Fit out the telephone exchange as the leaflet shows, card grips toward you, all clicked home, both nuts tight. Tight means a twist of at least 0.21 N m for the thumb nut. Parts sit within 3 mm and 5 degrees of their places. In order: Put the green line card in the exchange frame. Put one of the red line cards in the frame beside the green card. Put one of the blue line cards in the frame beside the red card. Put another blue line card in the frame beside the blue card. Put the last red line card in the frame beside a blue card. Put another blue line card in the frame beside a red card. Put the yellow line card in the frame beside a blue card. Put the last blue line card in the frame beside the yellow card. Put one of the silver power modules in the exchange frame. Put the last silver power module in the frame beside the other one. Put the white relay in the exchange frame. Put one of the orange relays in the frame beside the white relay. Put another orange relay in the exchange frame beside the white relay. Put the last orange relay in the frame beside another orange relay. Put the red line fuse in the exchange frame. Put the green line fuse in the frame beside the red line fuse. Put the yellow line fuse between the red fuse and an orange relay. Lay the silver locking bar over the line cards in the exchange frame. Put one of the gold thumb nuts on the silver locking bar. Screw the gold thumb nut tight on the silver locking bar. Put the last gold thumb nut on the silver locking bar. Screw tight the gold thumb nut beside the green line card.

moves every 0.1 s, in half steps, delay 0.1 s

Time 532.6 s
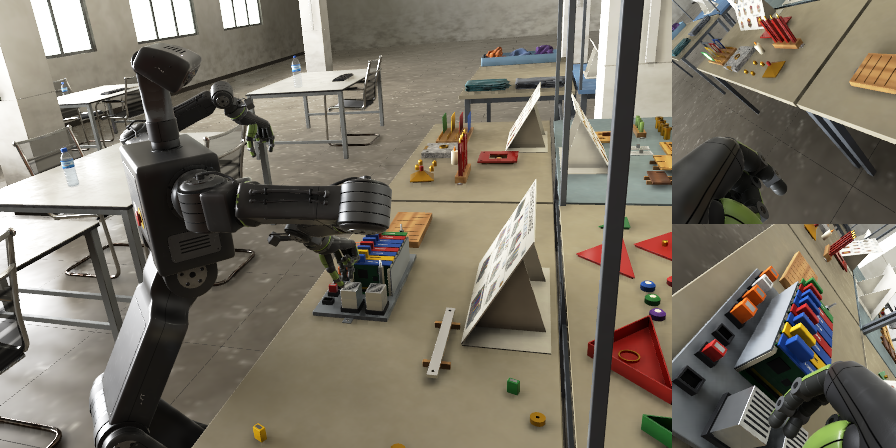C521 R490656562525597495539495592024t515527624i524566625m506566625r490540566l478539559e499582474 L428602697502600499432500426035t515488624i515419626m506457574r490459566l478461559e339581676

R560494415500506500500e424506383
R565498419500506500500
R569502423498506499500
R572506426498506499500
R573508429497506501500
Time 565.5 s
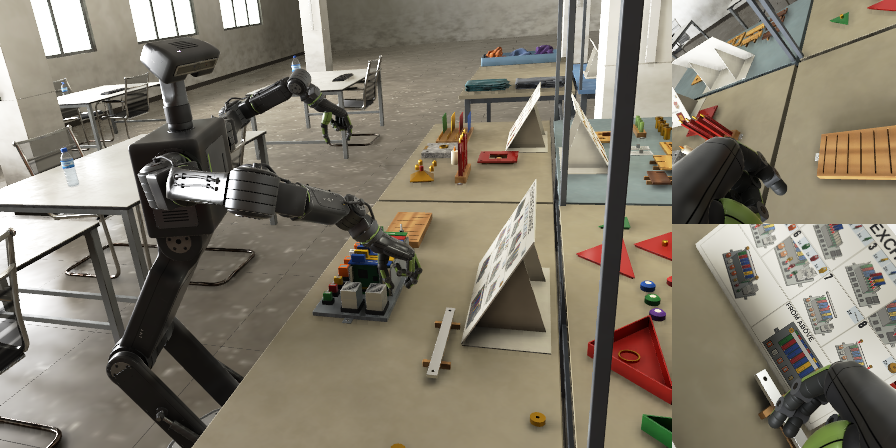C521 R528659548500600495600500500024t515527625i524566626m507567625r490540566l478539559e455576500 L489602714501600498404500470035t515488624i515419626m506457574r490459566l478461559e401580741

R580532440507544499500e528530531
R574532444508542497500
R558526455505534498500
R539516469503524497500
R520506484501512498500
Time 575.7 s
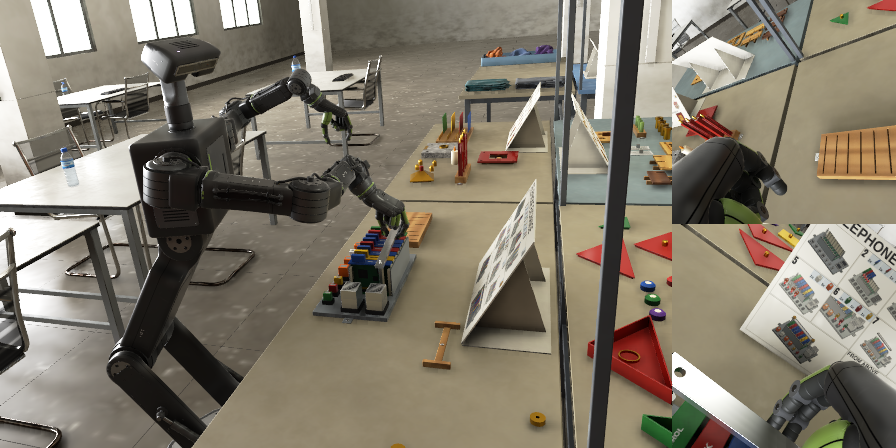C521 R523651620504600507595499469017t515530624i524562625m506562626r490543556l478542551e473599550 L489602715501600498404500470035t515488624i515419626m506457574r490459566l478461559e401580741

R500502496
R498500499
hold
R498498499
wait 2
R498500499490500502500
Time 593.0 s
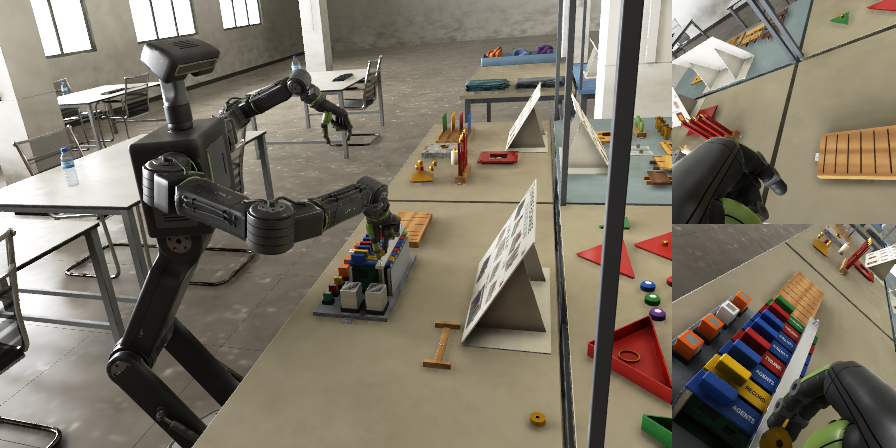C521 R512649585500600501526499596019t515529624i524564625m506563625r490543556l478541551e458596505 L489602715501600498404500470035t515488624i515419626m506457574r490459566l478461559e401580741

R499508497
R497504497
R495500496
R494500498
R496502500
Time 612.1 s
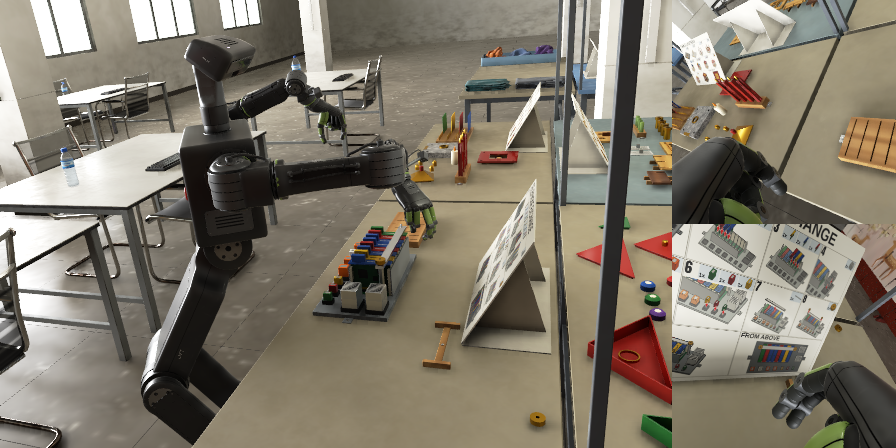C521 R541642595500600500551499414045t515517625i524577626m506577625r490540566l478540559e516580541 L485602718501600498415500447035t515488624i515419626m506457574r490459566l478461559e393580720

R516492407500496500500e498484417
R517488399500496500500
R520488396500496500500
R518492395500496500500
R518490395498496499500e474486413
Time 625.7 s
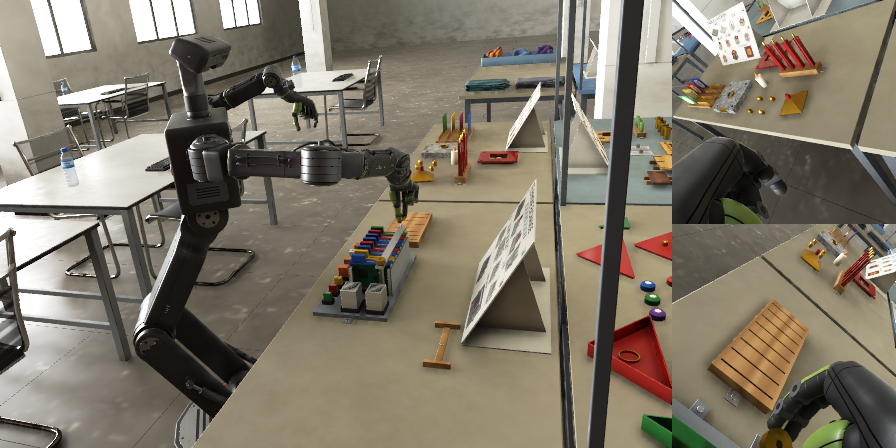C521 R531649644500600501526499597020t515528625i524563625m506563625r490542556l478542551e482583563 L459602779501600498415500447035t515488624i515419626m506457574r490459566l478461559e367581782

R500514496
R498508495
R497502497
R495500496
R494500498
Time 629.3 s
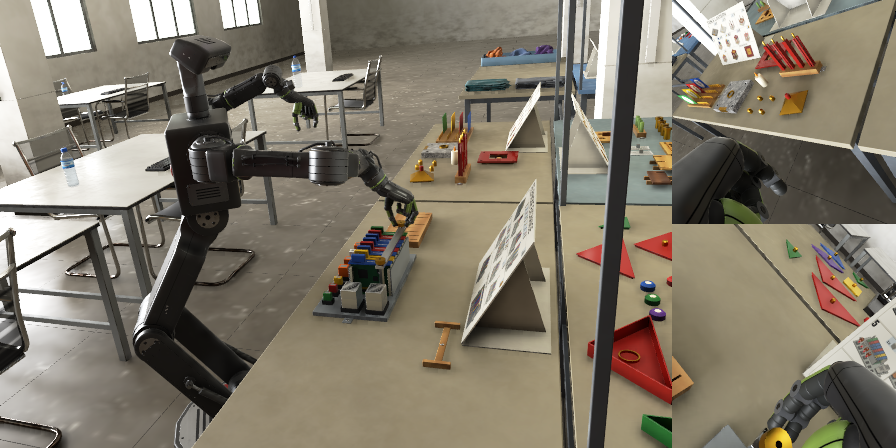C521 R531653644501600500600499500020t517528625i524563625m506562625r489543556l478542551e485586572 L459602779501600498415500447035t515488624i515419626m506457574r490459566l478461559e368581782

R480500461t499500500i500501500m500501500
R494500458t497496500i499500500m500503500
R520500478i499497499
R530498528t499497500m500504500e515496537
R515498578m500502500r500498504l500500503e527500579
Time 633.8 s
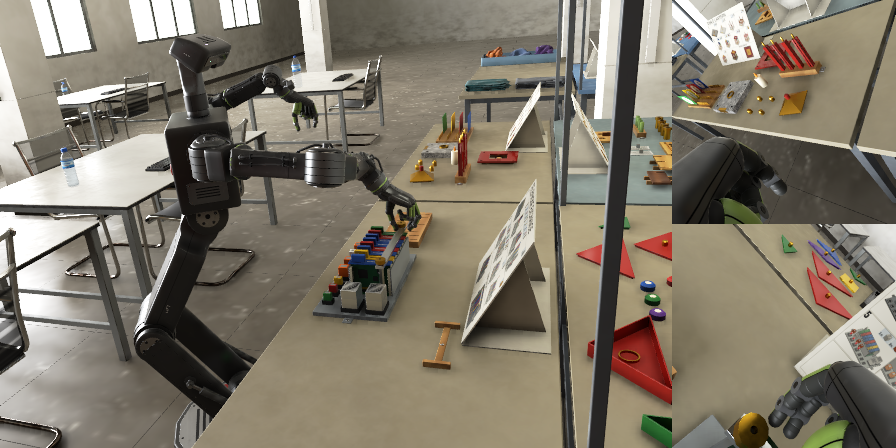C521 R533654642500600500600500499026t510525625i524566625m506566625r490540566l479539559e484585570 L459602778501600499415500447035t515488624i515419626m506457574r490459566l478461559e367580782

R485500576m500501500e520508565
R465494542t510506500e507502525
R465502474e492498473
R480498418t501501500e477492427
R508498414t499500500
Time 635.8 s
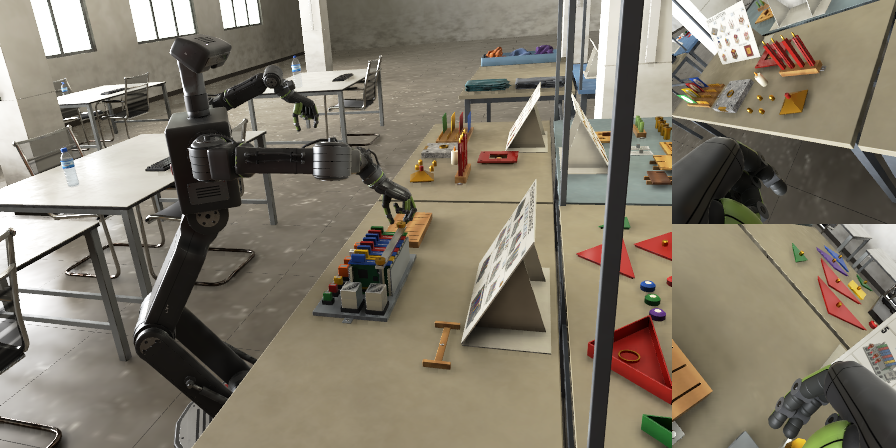C521 R528653649501600500600499500026t515527625i524566626m507570626r490540566l479539559e486585575 L459603780501600498415500447035t515488624i515419626m506457574r490459566l478461559e367580782

R510502415
R530502454i499496499m499491498
R532496518i499495499m500498500
R514498569i500499499
R494500556
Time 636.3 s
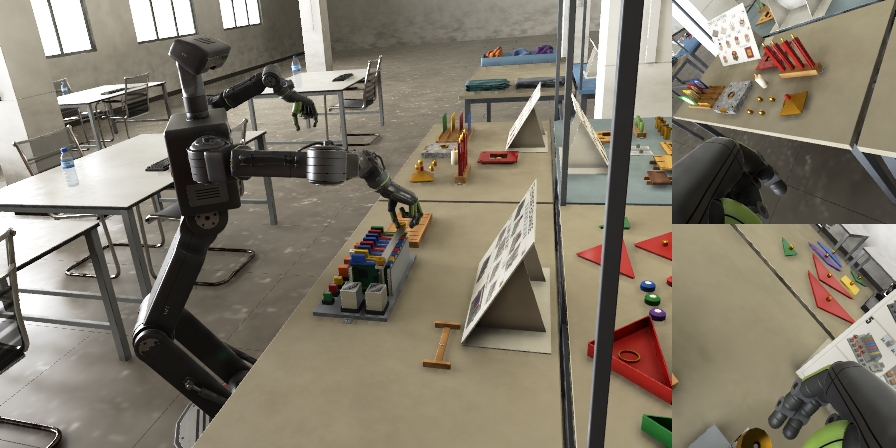C521 R533653644500600499600500499029t507521625i524566625m506566625r490540566l479539559e486585574 L459602778501600499415500447035t515488624i515419626m506457574r490459566l478461559e368581782

R482498507t509506499
R484500476t506508499
R491500479t503505499
Rt500504499
Rt499503499
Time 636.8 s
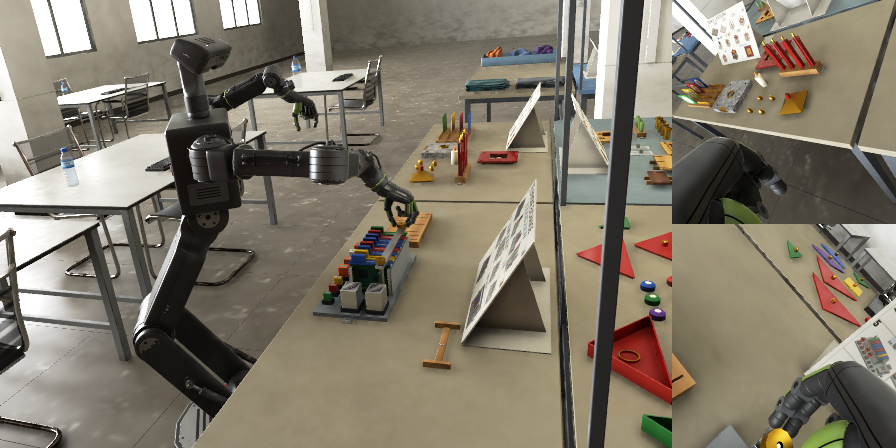C521 R531654644500600500600500500023t518528624i524566625m506566625r490540566l479539559e485585572 L459602779501600499415500447035t515488624i515419626m506457574r490459566l478461559e368581782

R498498499i500500501
R491496481t498502500e495494487
R480496459e486488461
R497498460t498500500i499498499
R524502480t499498500i499495498
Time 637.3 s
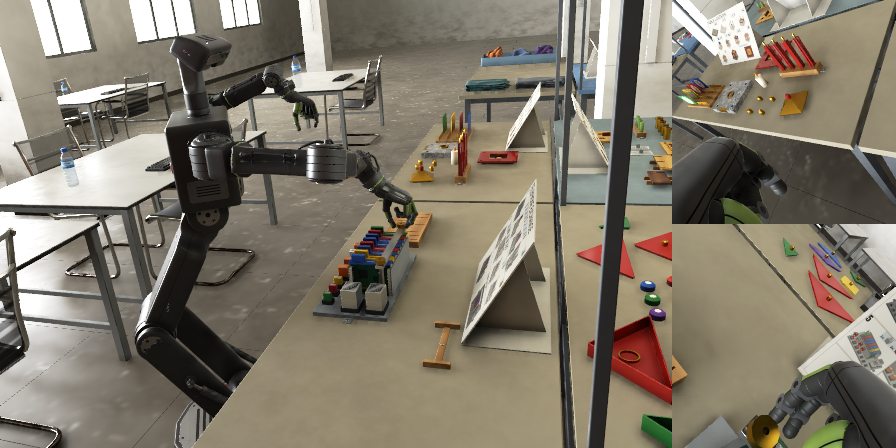C521 R531654638501600500600499500022t515529624i524567625m506566625r490540566l479539559e483584567 L459602779501600499415500447035t515488624i515419626m506457574r490459566l478461559e367580782

R531494528
R516498576
R486498574i500501501
R460496544t512507501e508498527
R464498476t505506500e492494473
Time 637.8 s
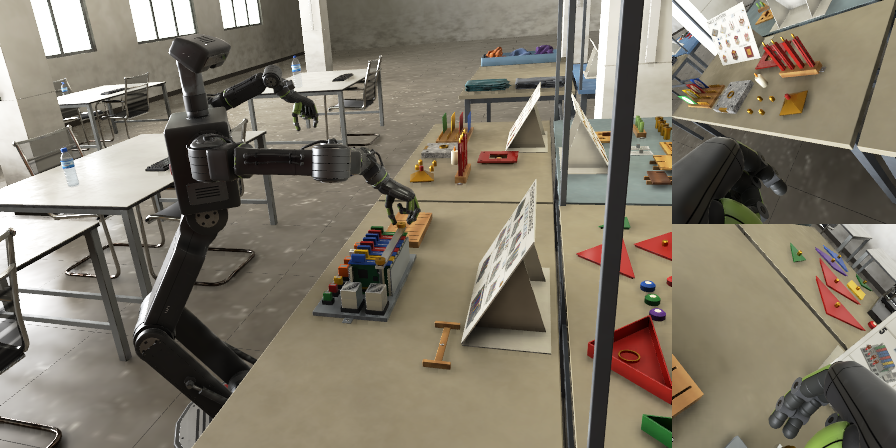C521 R530653650500600499600500500025t514526624i524567626m506566625r490540566l479539559e487585578 L459603779501600498415500447035t515488624i515419626m506457574r490459566l478461559e367580782

R482498419t501502500e475492424
R507502416t499500500e478494439
R530502454i499496499m499492498
R531498520i499495499m500498500
R513500573m500500499
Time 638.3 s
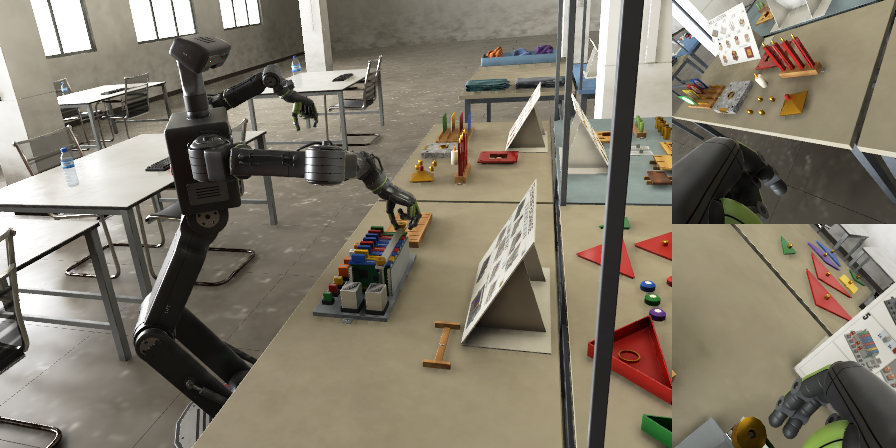C521 R533654642500600500600500499025t510526624i524566625m506565625r490540566l479539559e485584570 L459602778501600499415500447035t515488624i515419626m506457574r490459566l478461559e367581782

R494500556m500501500
R478498510t512504500
R483498480t511508499
Rt505505499
Rt501502500
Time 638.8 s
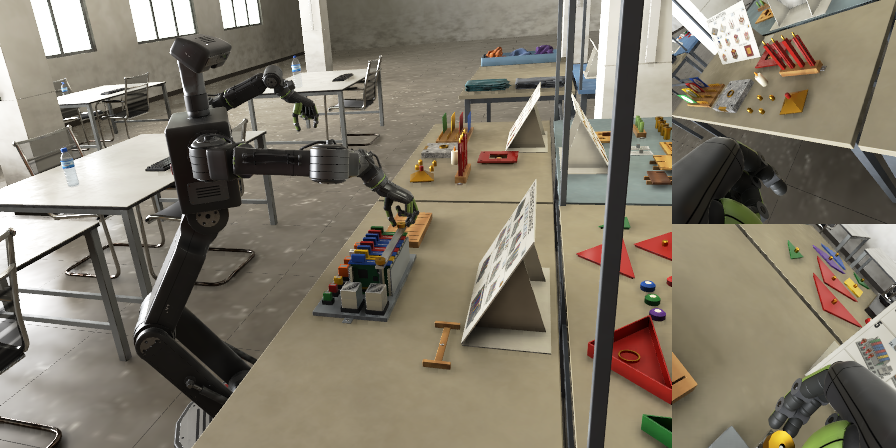C521 R531654645501600500600499500024t518528624i523566625m506567625r490540566l479539559e485585572 L459602779501600498415500447035t515488624i515419626m506457574r490459566l478461559e367581782

Rt498501500
hold
Rt497501500
Rt498500500i500495500m500495500
R500498496
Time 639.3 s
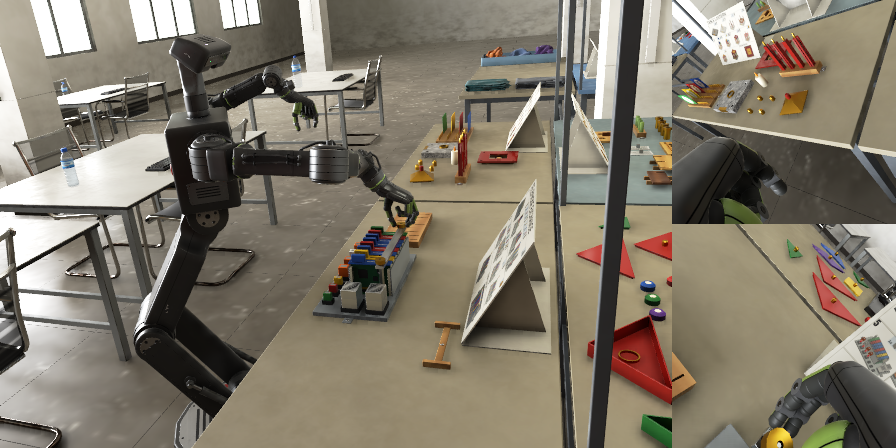C521 R531654645500600500600500500023t516527625i524565626m506566626r490540566l479539559e485585572 L459602779501600498415500447035t515488624i515419626m506457574r490459566l478461559e367581782

Rt499503499i500499499m500499499
R500500496t501522494i499492497m499492496r500500498l500500499
R500498496500508500500t503537485i497484494m499485493r500500497l500500497
R500498496500532500500t505543478i497479492m499481490l501500497e509500530
R502498496500560500500t504541479r500500497
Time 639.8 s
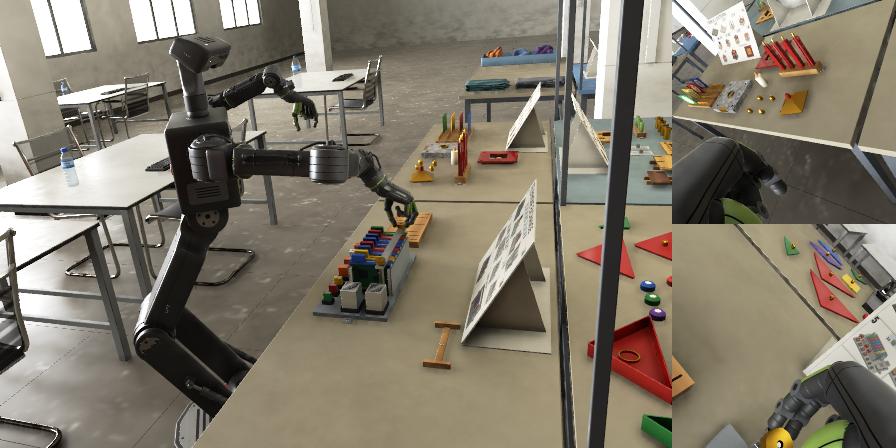C521 R531654645500600500599500490018t517530624i524563625m506564625r490540564l479539557e486585575 L459602779501600498415500447035t515488624i515419626m506457574r490459566l478461559e367580782

R502498494500580500500t504541479i497479492m499479490r500500497l501501498e517508568
R500498494500592500500i496481492l501501498
R499498493498598499500t509541479i496483493r500500497l500500498
R499498493498598499500t512540480i496485494l500500498
R499498493498592499500t515538481m498479490r500501497l500500498e501518579
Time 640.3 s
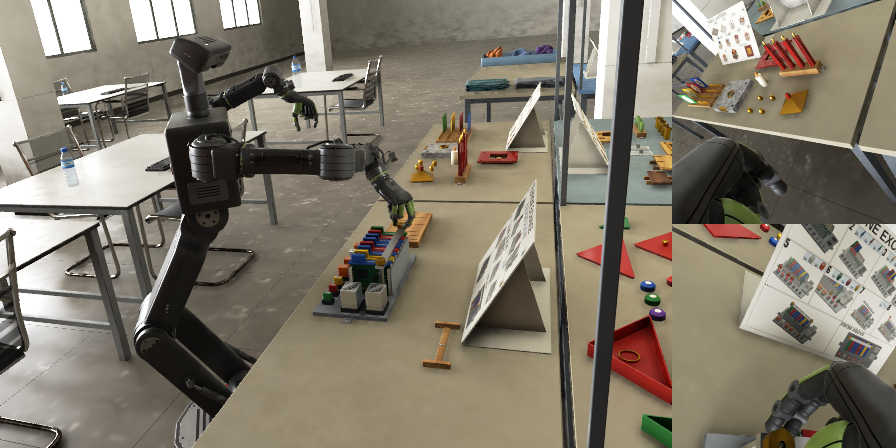C521 R531654645500600500559500420016t507531623i525559624m507565625r490540560l479540554e489591595 L459602779501600498415500447035t515488624i515419626m506457574r490459566l478461559e367580782

R497498492500578500500t516537482l500501498
R497496492500544500500t518536482i495486494r500501498
Rt519536483m499480490r500501498l500501499
Rt520536483m500480491l500501499
R494498493r500501499
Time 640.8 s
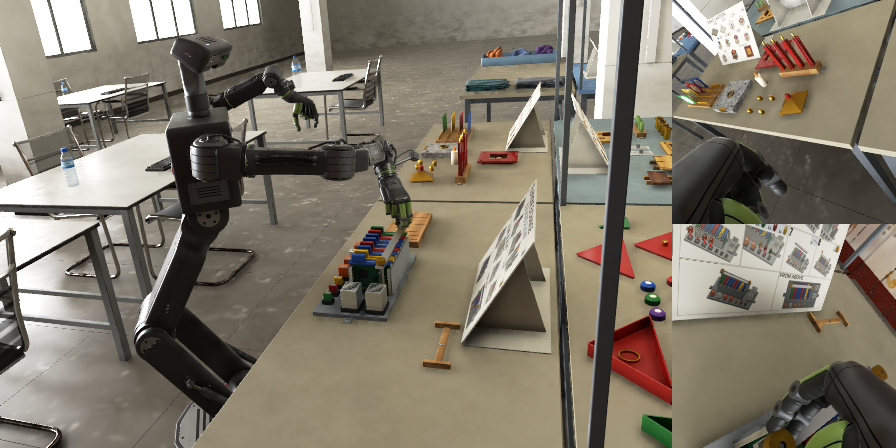C521 R532654645501600500528500404016t507531623i524560624m505565625r490541557l478541551e489592602 L459602779501600498415500447035t515488624i515419626m506457574r490459566l478461559e367581782

Rt515525491i498490496m500487495
R497498497t503506499i499497499m498496499
R501498498t499499500i500501500m498501500r500499501l500499501
R501496498t499497500i499503500m499503500
R498492499t502493499i500507500m499506499
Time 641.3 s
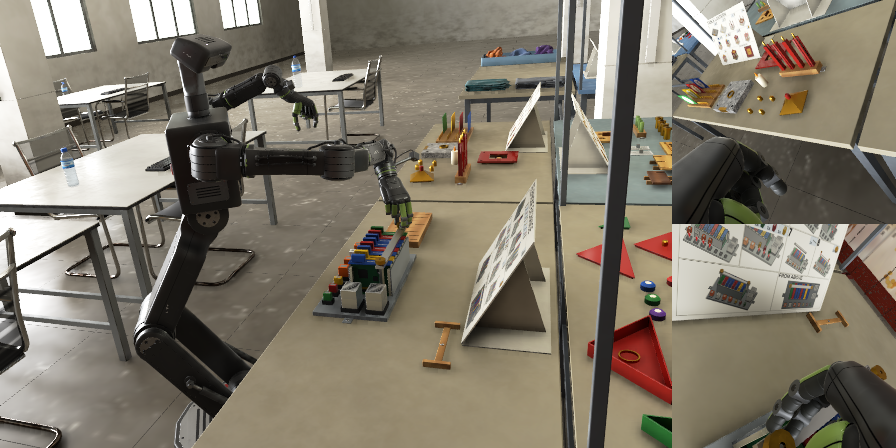C521 R532654645500600500528500404021t505528624i525563625m504567625r490541557l478541552e489592603 L459602779501600498415500447035t515488624i515419626m506457574r490459566l478461559e367581782

R498480499t506485500i500515500m500514500r500499504l501498502
R497468501t507488500i499513500m501508500l501499505e502470501
R494448500500496500500t506495501i499507500m502503500e504442500
R483432499500486500500r500501504l500499503e503426488 Le500498500
R460432498500468500500r500500504l500499502e499412471
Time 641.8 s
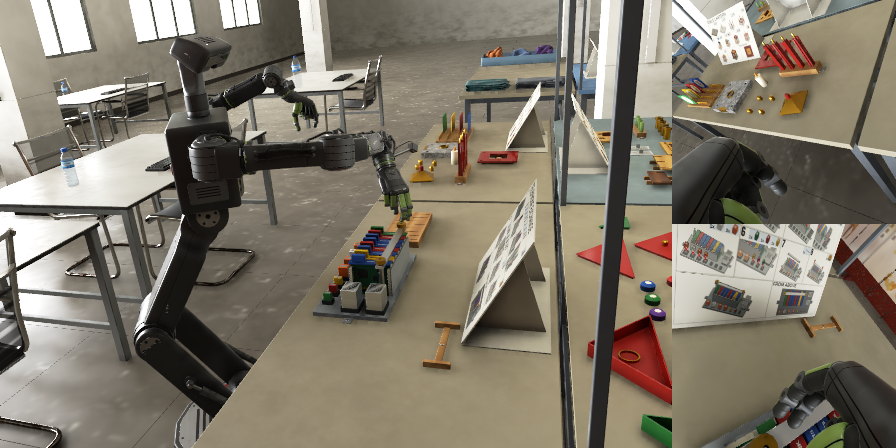C521 R529641645501600500535499406045t514517624i524577625m506576625r490540563l478539557e490581601 L459602779501600498415500447035t515488624i515419626m506457574r490459566l478461559e367580782

R435440499500452500500t501501500r500501503l500500502e493408460
R425442497500446500500r500500502e485406459
R425446497499446502500l501500501e483426458
R428450500499448502500e484450461
R436454501501450503500l500500501e485464463
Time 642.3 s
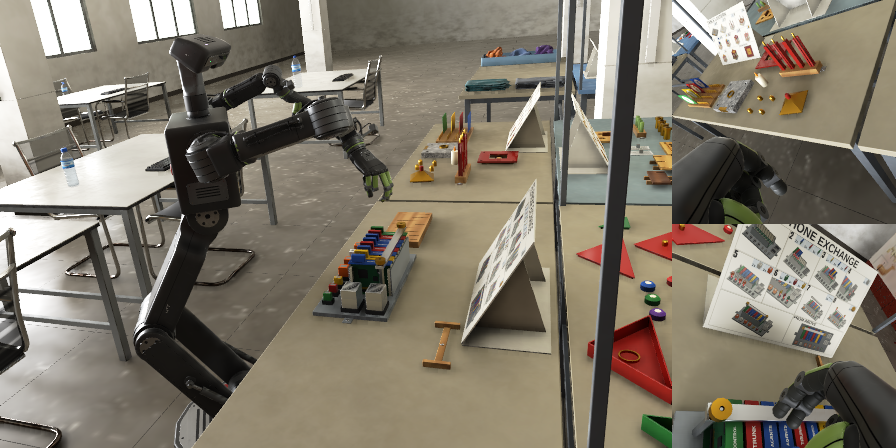C521 R511628645501600500572499431044t514517624i524576625m506576625r490540566l479539559e486560590 L459602779501600498415500447035t515488624i515419626m506457574r490459566l478461559e367580782

R448464500499460502500
R464474498500474500500
R481488499500488500500
hold
hold
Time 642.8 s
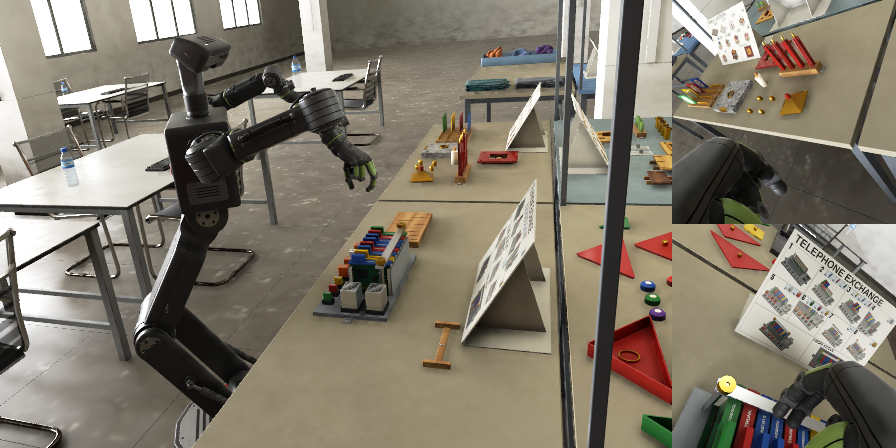C521 R503623646501600500585499448044t514517624i524576625m506576625r490540566l478539560e484556585 L459602779501600498415500447035t515488624i515419626m506457574r490459566l478461559e367580782

hold
R499498497
hold
hold
hold
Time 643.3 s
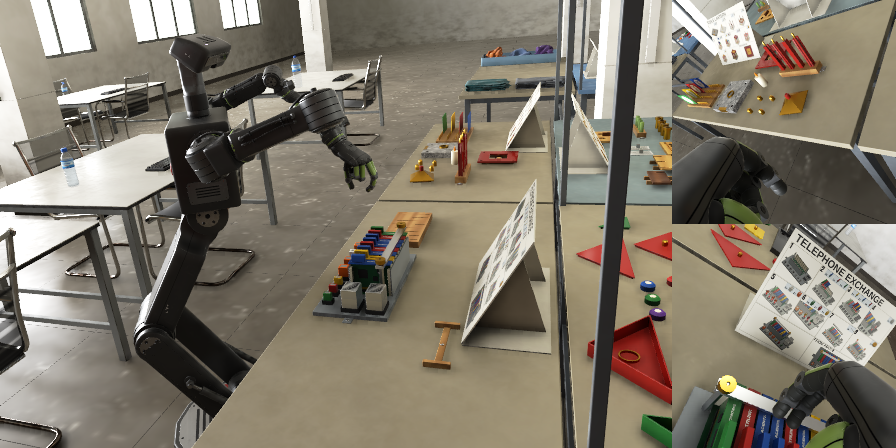C521 R503623646501600499585499448044t514517624i524576625m506576625r490540566l478539560e484556585 L459602779501600498415500447035t515488624i515419626m506457574r490459566l478461559e367580782

hold
hold
hold
hold
hold
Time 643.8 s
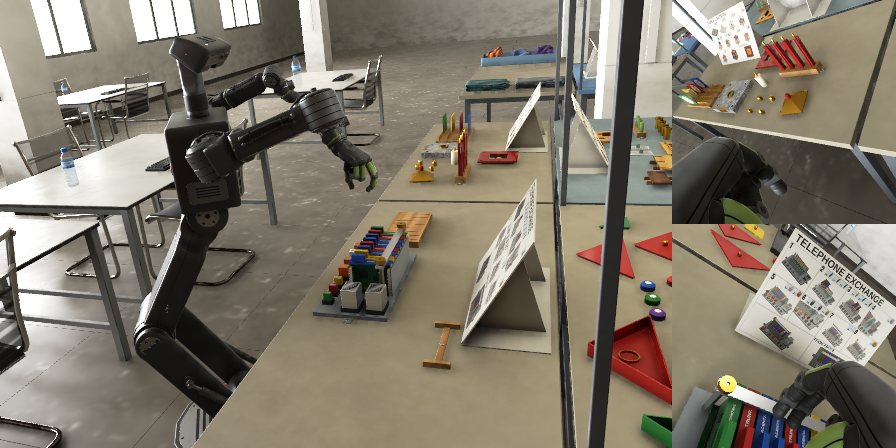C521 R504623646501600500585499448044t514517624i524576625m506576625r490540566l478539560e484556585 L459602779501600498415500447035t515488624i515419626m506457574r490459566l478461559e367580782

done
